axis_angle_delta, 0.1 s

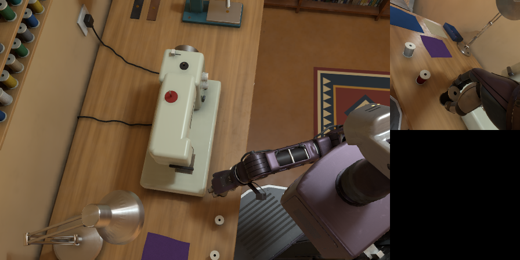R 245 125 104, 1 0 -100, 37 93 0, 23, tips 12 20 104, 21 57 106, 6 56 104, -8 33 49, -18 34 45. Camera 98 265 1253, 30 -16 -94, -59 -81 -5

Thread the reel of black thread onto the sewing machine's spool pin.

position: 1.9 -2.5 4.9; rotation: -0.02 0.03 -1.00 6.4; gripper: 0.9; thumb: 0.1 1.2 -0.3; index: -0.1 -0.7 -0.1; middle: 0.0 -0.4 -0.1; ring: 0.0 0.0 -0.1; little: 0.0 0.1 -0.2
